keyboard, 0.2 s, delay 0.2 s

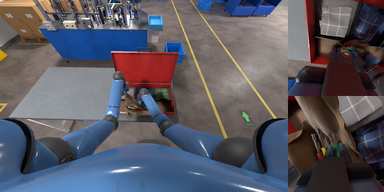R -71 831 442, -32 94 12, 34 0 94, 22. L -166 720 476, 5 100 3, 100 -5 -3, 4. Base. Head 0 58. Camera 1671, 0 85 53, 100 0 0

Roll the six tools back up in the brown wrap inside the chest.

R> x7 L> x2
